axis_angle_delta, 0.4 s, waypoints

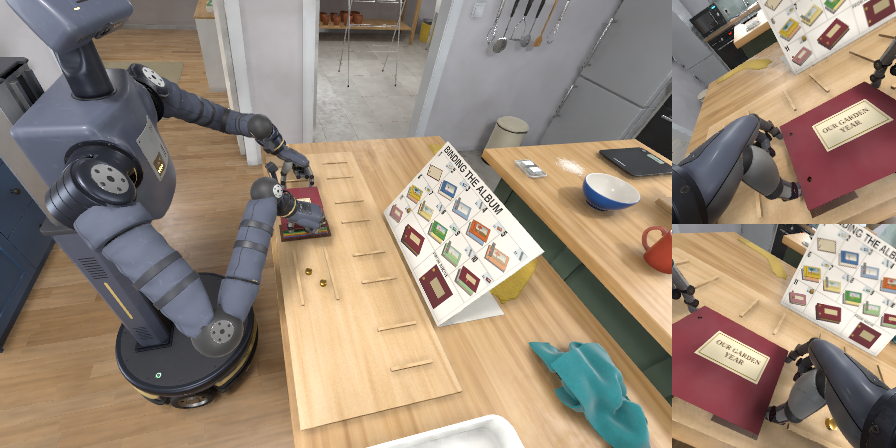R 475 -99 57, -1 21 -98, 100 -1 -1, 51, tips 13 2 125, 13 92 125, 7 44 69, -10 41 61, -22 40 55. L 477 95 58, 0 -19 -98, -100 0 0, 50, tips 12 -2 124, 14 -92 126, 6 -44 73, -10 -40 65, -21 -39 58. Base. Camera 369 -740 725, 21 68 -71, 97 -22 7

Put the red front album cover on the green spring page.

right position: 0.3 0.3 -0.4; rotation: 0.52 0.37 0.77 0.4; gripper: 5.3; thumb: 0.2 -0.2 0.0; index: 0.1 0.1 0.0; middle: 0.0 0.0 0.3; ring: 0.0 0.0 0.2; little: 0.0 -0.1 0.2
left position: 0.1 -0.1 -0.4; rotation: -0.75 -0.35 0.56 0.8; gripper: 5.3; thumb: 0.3 0.1 0.0; index: 0.1 -0.1 0.0; middle: 0.0 0.0 0.0; ring: 0.0 0.0 0.0; little: 0.0 0.0 0.0
base: 0.0 0.0 0.0
